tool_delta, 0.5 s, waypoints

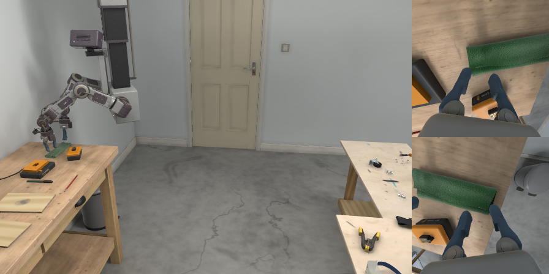R -902 856 1982, -6 98 -19, -30 16 94, 32. L -923 856 1829, 3 99 10, 54 -10 84, 32. Base. Camera 1080, 0 40 92, 100 1 0

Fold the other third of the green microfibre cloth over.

R504493504510510408500 L507502504507494595500 B500500500
